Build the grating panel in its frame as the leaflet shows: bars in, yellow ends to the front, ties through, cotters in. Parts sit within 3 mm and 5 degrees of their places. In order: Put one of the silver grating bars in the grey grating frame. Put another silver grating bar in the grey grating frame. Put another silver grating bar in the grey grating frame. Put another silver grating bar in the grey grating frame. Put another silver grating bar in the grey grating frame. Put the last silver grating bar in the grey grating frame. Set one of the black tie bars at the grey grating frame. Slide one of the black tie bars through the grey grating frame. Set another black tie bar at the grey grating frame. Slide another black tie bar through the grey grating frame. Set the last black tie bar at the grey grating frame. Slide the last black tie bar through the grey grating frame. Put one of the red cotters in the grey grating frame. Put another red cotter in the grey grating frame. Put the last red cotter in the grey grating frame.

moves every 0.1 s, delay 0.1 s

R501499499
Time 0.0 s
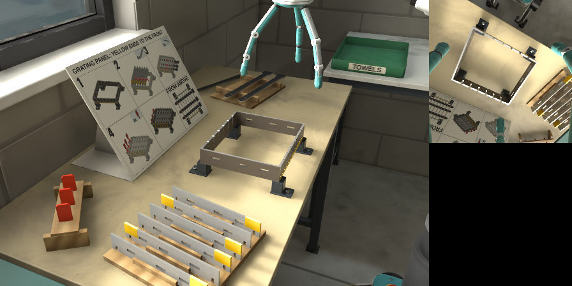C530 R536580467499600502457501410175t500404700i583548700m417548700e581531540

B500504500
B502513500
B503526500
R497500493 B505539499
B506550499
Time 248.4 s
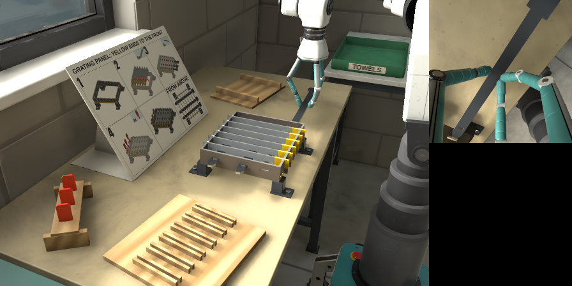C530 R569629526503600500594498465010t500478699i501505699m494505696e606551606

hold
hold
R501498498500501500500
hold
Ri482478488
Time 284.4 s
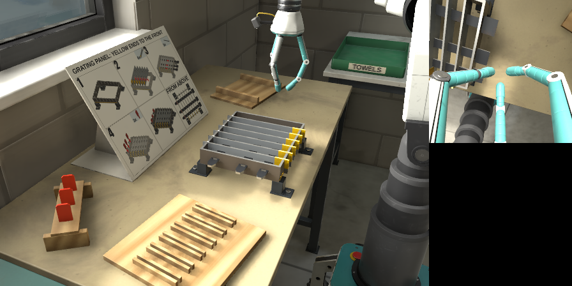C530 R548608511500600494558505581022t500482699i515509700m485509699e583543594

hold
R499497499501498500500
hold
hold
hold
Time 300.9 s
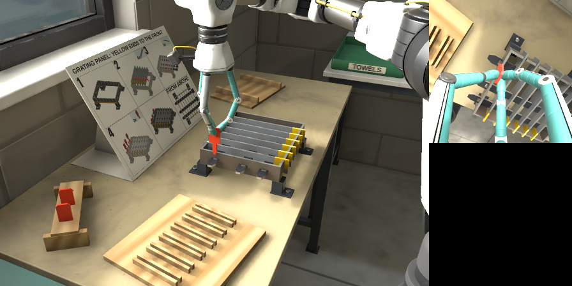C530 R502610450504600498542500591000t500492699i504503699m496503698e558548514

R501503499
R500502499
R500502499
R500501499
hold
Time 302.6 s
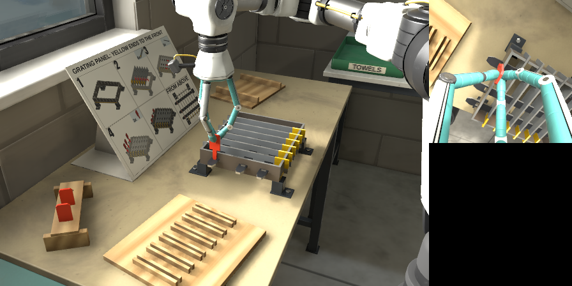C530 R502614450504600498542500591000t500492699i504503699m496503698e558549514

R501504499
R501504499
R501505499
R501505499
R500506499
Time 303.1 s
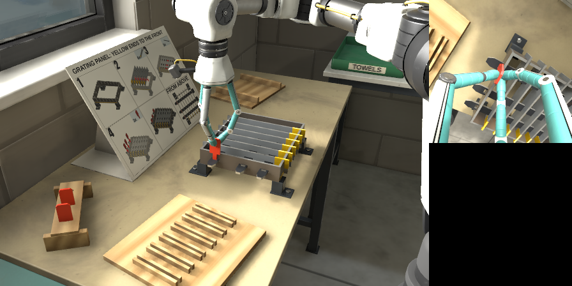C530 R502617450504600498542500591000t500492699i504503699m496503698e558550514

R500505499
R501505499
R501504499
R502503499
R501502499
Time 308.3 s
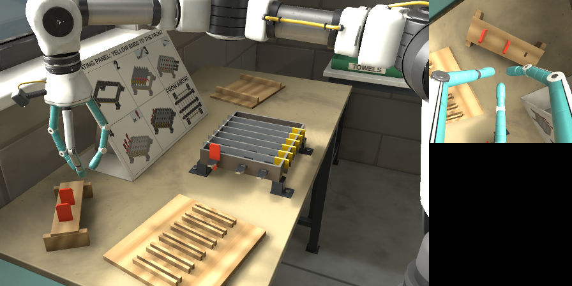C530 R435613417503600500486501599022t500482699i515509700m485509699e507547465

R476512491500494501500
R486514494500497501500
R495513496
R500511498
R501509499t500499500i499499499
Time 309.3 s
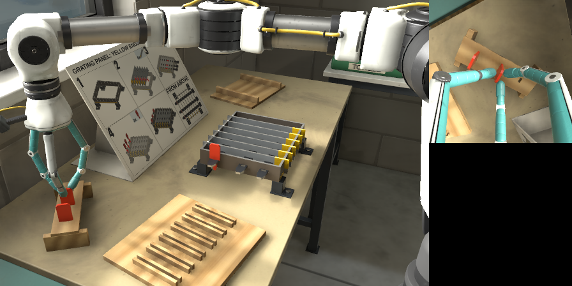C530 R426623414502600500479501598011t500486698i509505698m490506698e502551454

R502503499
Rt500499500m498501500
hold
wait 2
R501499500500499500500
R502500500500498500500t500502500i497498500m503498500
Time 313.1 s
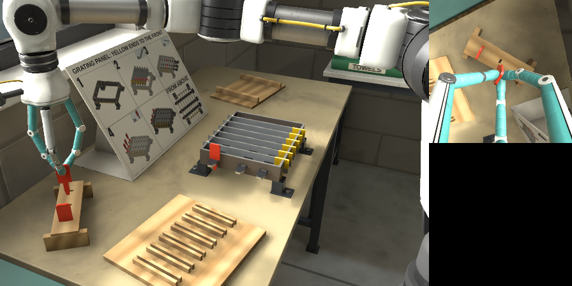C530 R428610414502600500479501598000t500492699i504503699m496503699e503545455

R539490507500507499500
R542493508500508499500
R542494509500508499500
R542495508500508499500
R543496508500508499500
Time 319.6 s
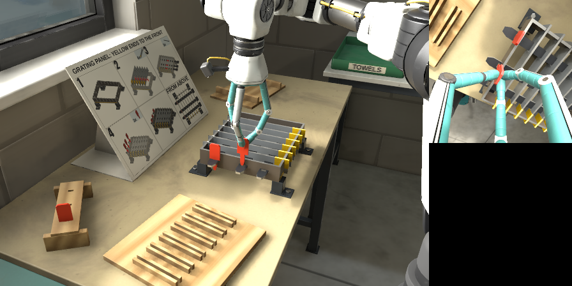C530 R517613443501600502539498592000t500492699i504503699m496503699e561549515

R501501499
R501503499
R501504499
R501505499
R501505499
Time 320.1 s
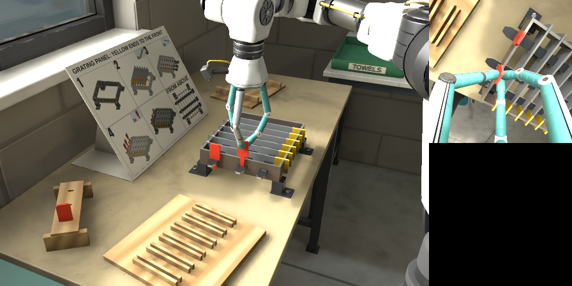C530 R518615443501600502539498592000t500492699i504503699m496503699e562550515

R501506499
R501506499
R501505499
R501505499
R501505498
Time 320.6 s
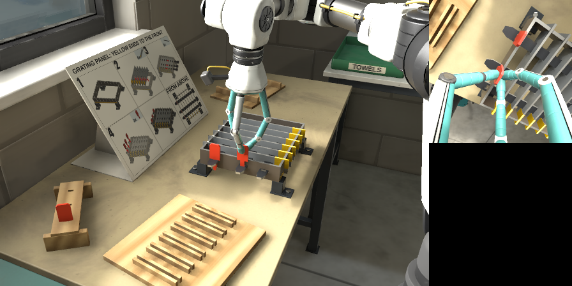C530 R518618443501600502539498592000t500492699i504503699m496503699e562551516

R501505498
R500504498
hold
R501501499
R501501499
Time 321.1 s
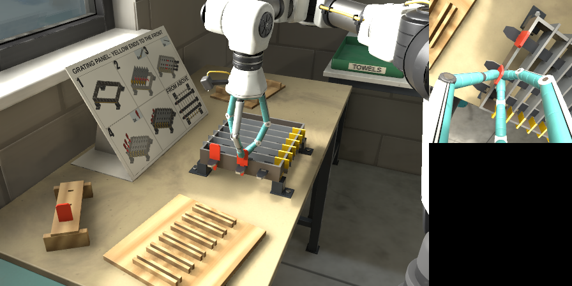C530 R517620443501600502539498592000t500492699i504503699m496503699e562551516

R501501499
R501501499
R501501499
R501501499
R501501499
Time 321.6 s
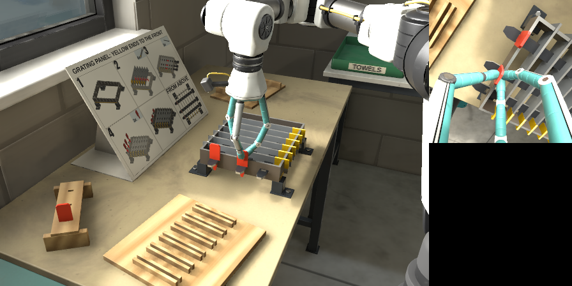C530 R518621443501600502539498592000t500492699i503503699m496503699e562552516

hold
R501499499
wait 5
Rt500509497i488492495m512493495
Rt500500501i500500501m500500501
Rt500499500i501500500m499500500
Rt500499499i501501499m499500499
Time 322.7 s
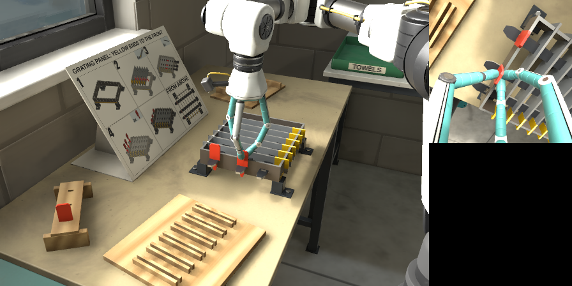C530 R518621443501600502539498592002t500490699i505504700m495504700e562552516

Rt500499499i501501499m499500499
Rt500498500i502501500m498501500
Rt500492500i509504500m491505500
Rt500492501
Rt500496501m494503500
Rt500501500
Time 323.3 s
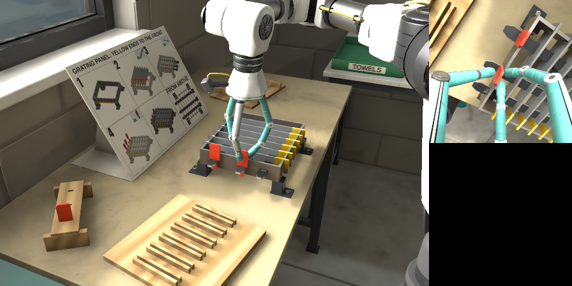C530 R518621443501600502539498592020t500482699i513508699m487508699e562552516

R500495499t500502500
R500489499
R498481498
R496472496500499500500
R487473490500497500500
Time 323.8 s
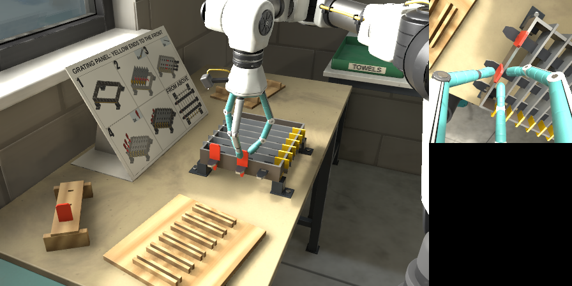C530 R517617443501600502539498592021t500483699i515509699m485509699e561550515

R475480483499495500500
R466490476499493500500
R461495473499493500500
R461497473500492500500
R462497473500492500500e464497478
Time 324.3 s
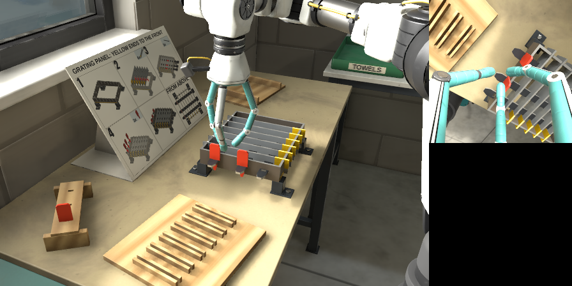C530 R506611436501600500532499595021t500483699i515509699m485509699e549549510

R462497474499492500500
R461497474499492501500
R461498474499492501500
R461498474499492501500
R462498474499492500500
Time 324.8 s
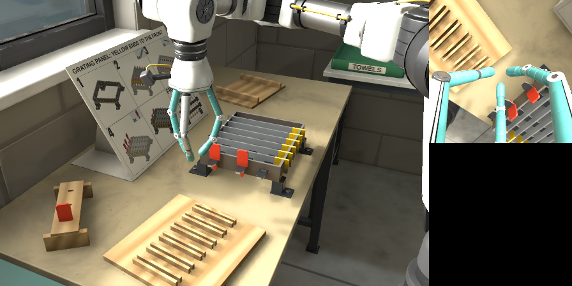C530 R489610425502600500520500598021t500483699i515509699m485509699e532548498

R462498475499492501500
R461498476500492501500
R459500478500491501500
R457501480500491501500
R456503483500491501500
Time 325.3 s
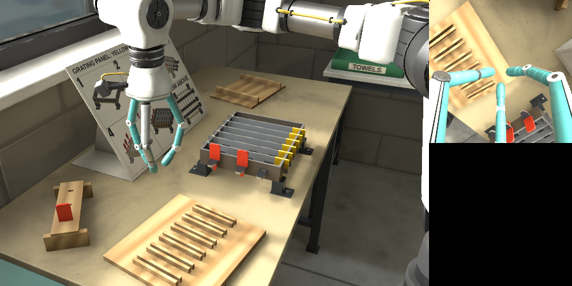C530 R469610414503600499506501600021t500483699i515509699m485509699e517548482

R457503485500491501500
R458504485500491501500
R458505484500491501500
R457505484500491501500
R456505484500490501500
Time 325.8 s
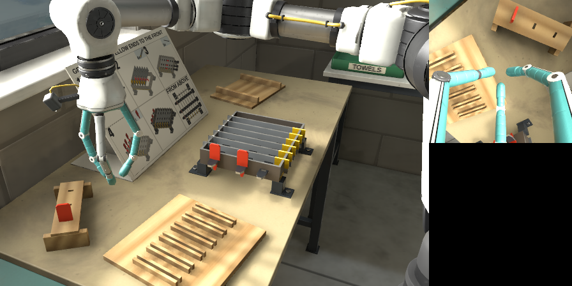C530 R451612408503600499493501600021t500483699i515509699m485509699e510548470

R456504485500490502500
R460506486500491502500
R468508488500493502500
R478511491
R490512495500498501500
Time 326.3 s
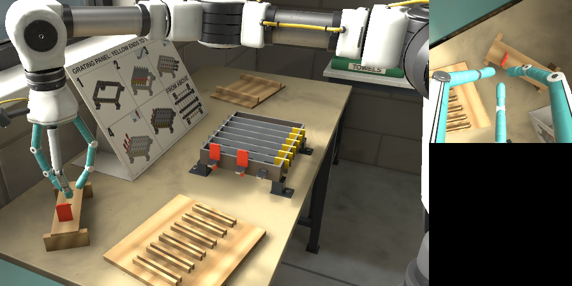C530 R432615402503600499479502598021t500483699i515509699m485509699e502548452

R497512498
R500511499
R500510499t500502499i498498499m503498499
R501509500t500507498i492495497m508495497
R501508500t500501500i498499500m502499500
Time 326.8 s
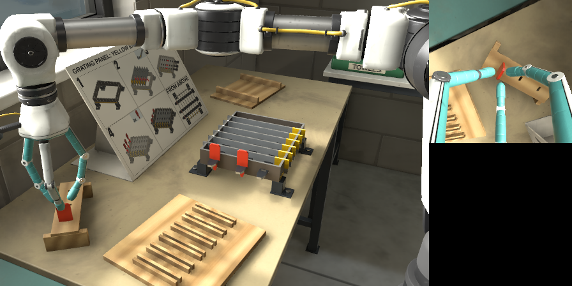C530 R429621401502600499477502597020t500483699i514508699m486509699e501551449

R502507500t500498501i503502501m497501501
R502506499
R502505499i502501501
R501503499
R501501499
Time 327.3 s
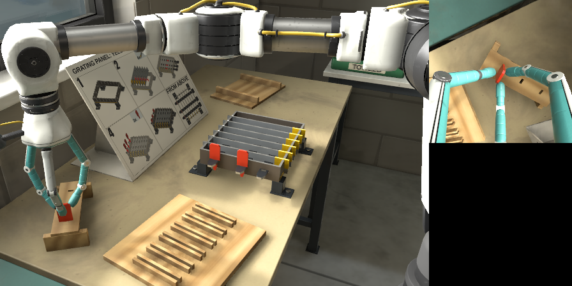C530 R429624401502600499477502597019t500484699i514508699m486508699e501552450

hold
hold
R501499500501499500500
R500498501t500502500i498499500m501499500
Rt500504500i496497500m503498500
R500498500t500505500i496497500
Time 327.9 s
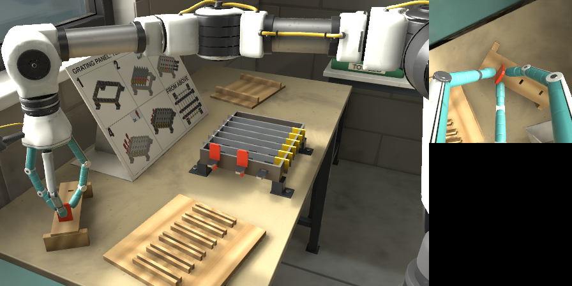C530 R429625402502600500477501597017t500485699i513507700m486507699e501552449

Rt500504500i496497500m503498500
Rt500504500i496498500m503498500
Rt500505500i495498500m503499501
Rt500499500i499500500m504498501
Rt500499500m504497500
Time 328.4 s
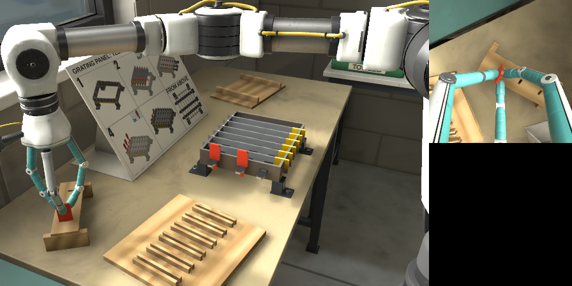C530 R429625402502600500477501597007t500491700i507505700m490506700e501552449

Rm506496499
Rt500505499i495496498m505497498
Rt500513495i486491494m512493494
Rt500519492i478487490m519488490
Rt500520491i478486488m521486488
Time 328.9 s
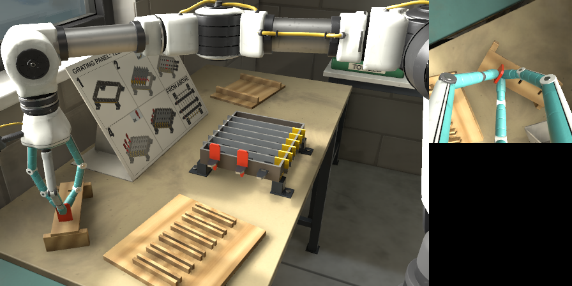C530 R429625402502600500477501597001t500491700i505504699m496503699e501552449

Rt500519492i477486488
Rt500518493i478486488
Rm521485489
hold
hold
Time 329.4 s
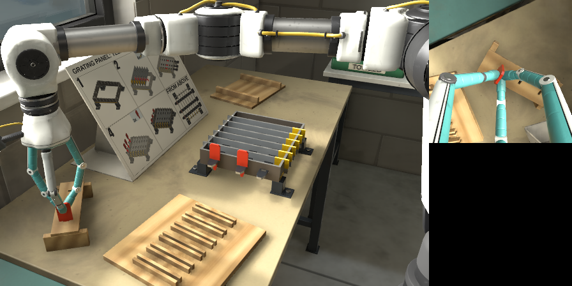C530 R429625402502600500477501597000t500492698i504504699m496503699e501552449

R501498499
R501497499
R501495499
R501492499
R501490499
R501488499
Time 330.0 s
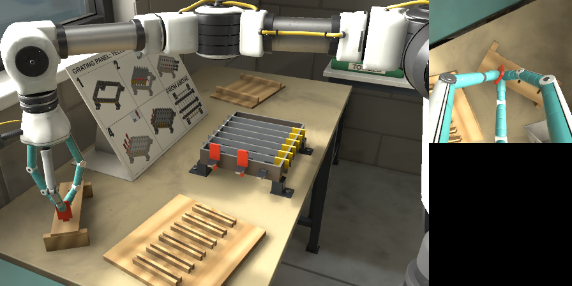C530 R429623402502600500477501597000t500492698i504504699m496503699e501552449

R501487499
R501486499
R501486499
R501486498
R501486498
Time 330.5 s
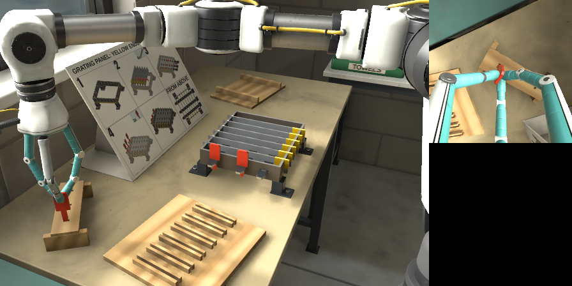C530 R429618402502600500477501597000t500492698i504504699m496503699e501549449

R501485498
R501484499
R502482500m520484489
R510481502501502500500
R521482504501504500500
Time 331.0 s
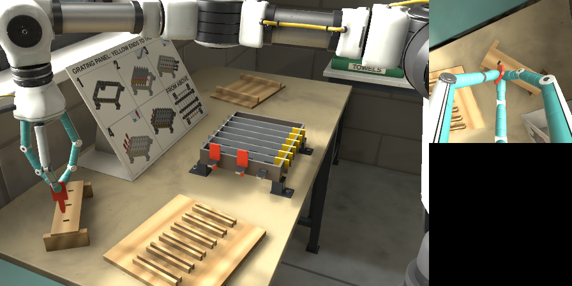C530 R429612402502600500477501597000t500492699i504504699m496503699e501546448

R532486507500506500500
R540490508500507500500
R543494509500507499500
R544495509500508499500
R543496509500508499500
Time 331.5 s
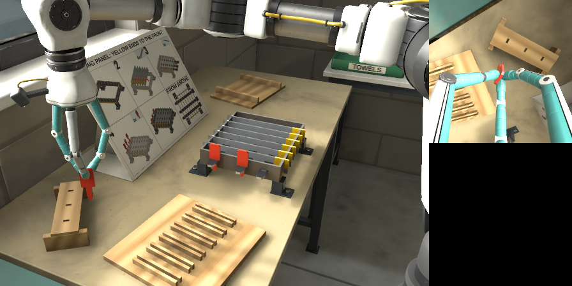C530 R445607406501600500487500599000t500492699i504504699m496503699e507545465

R543496509500508499500
R544495509500508499500
R544494510500508499500e518499530
R544494510500508499500
R544494509500508499500
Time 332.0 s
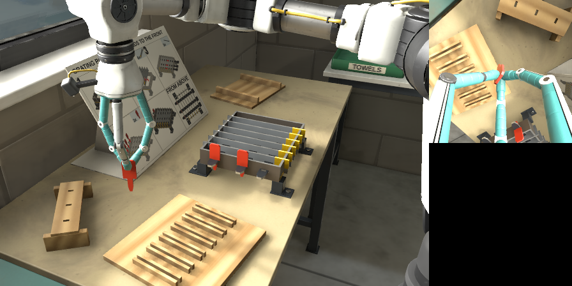C530 R463605410501600500498500600000t500492699i504504699m496503699e513545477

R544494509500507499500
R545495509500507499500
R544498511500508499500
R544500513500508499500
R543500515500508499500
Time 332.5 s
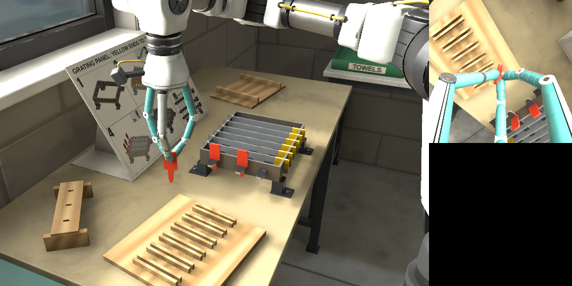C530 R482604415501600499510501599000t500492699i504504699m496503699e522545488

R543500516500507499500
R542499516500507499500
R542500516500507499500
R543500517500507499500e532500524
R543500517500507499500m520483489
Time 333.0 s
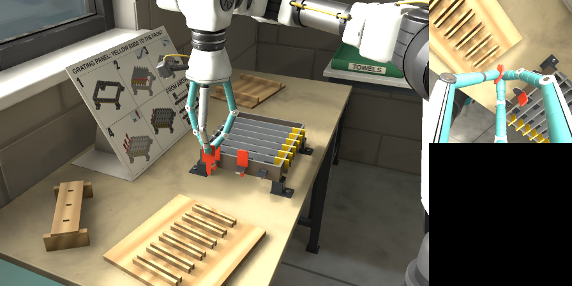C530 R503605423502600499522501597000t500492699i504504699m496503699e536547502

R542499517500508500500
R542499517500508500500
R540500517501508499500
R538501518501507499500
R533501518500506499500
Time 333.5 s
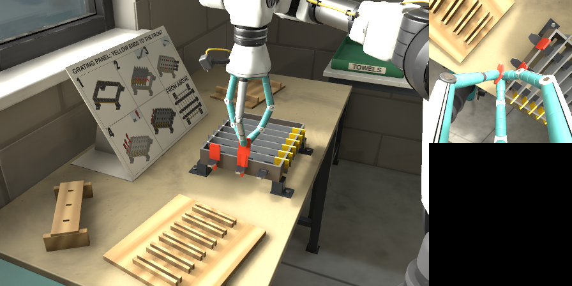C530 R519605431501600499533501594000t500492699i504504698m496503699e548547509

R528501518500505499500
R521501515500504499500
R514501511
R508500506
hold
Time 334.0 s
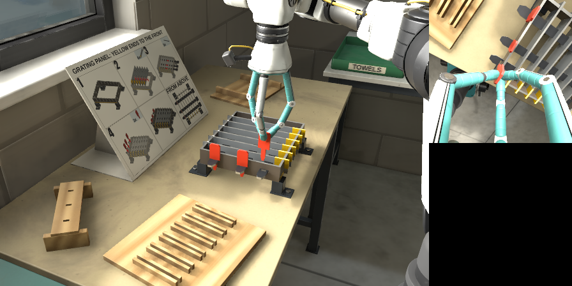C530 R529606438502600498539501592000t500492699i504504698m496503699e562548516

R502499499
hold
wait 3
R500500498501499500500
R500502498501498500500
R500503498501497500500
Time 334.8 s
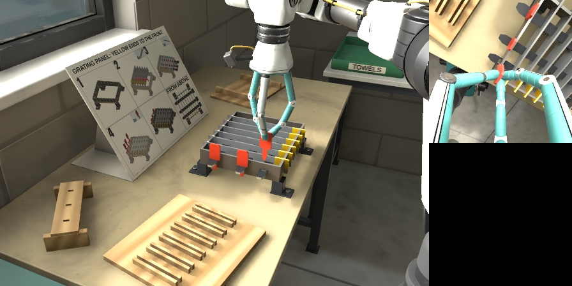C530 R529606438502600499538500593000t500492699i504504698m496503699e563548516

R500504498500497500500
R501504498500497500500
R501504498
R501504499
R501504499500499500500
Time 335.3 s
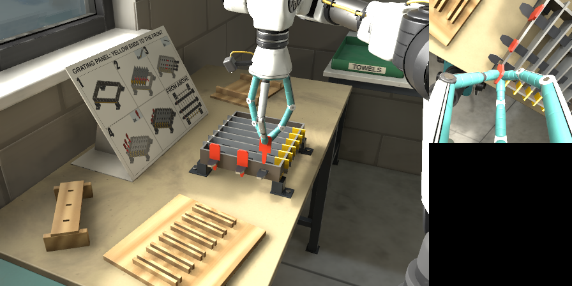C530 R529609438502600499534500594000t500492699i504504698m496503699e563549516

R501504499
R501505499
R501504499
R502504499
hold
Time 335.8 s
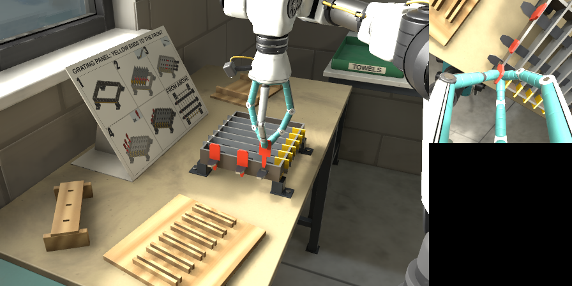C530 R529611438503600499534500594000t500492699i504504698m496503699e563550516

R501502499
hold
hold
R501499498
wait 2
Rm519482489
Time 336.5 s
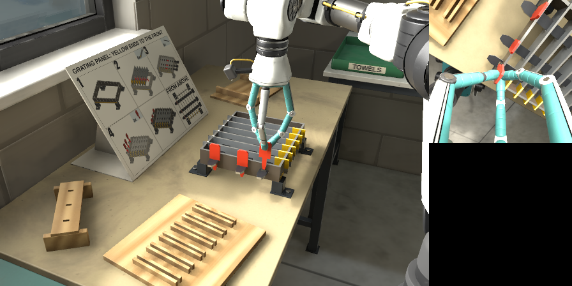C530 R529612438503600499534500594000t500492699i504504698m496503699e564550516

hold
R501500499
R500501499
R500501499
R500501499
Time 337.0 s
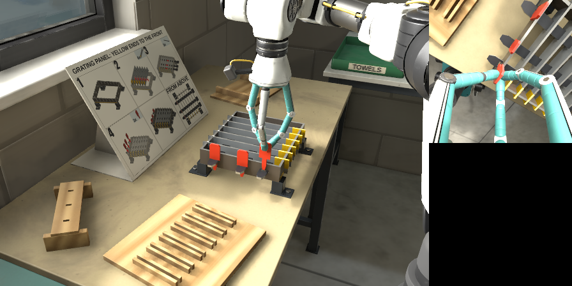C530 R529613438503600499534500594000t500492699i503503698m495502699e564550516

R500501499
R500502498
R501502498
R501502498
R501503499
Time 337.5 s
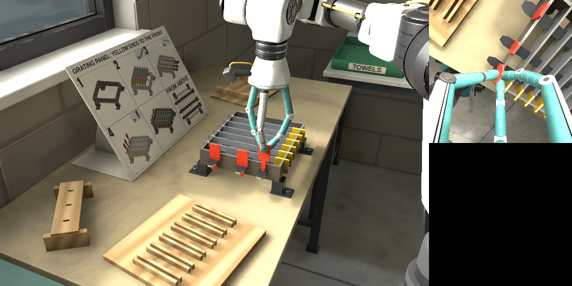C530 R529614438503600499534500594000t500492699i503503698m495502699e563551516

R501504499
R501505499
R500505499
R500505499e506499502
R500505499
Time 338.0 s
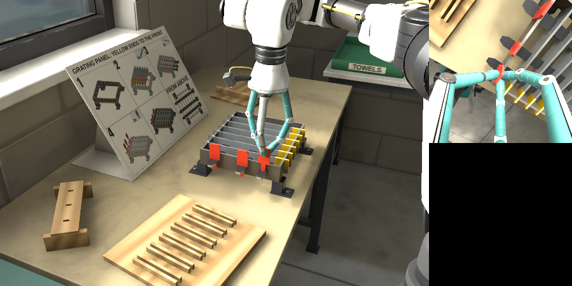C530 R529616438503600499534500594000t500492699i503503698m495502699e564552516

R500505499m520484489
R501505498
R501505499
R501505499
R501504499
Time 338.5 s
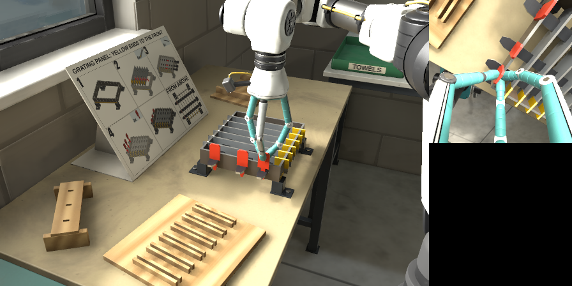C530 R529619438503600499534500594000t500492699i503504698m495502699e564552516

R501502499
R501501499
R501501499
R501502499
hold
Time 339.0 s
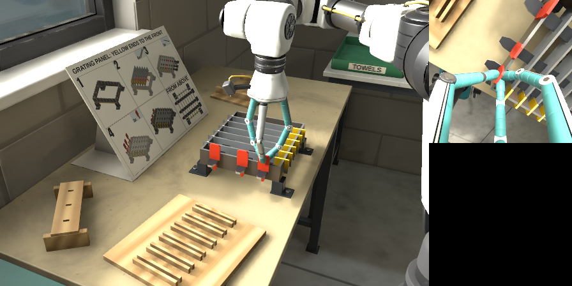C530 R529621438503600499534500594000t500492699i503504698m495502699e564552516

R501501499
R501502499
hold
R501499499
hold
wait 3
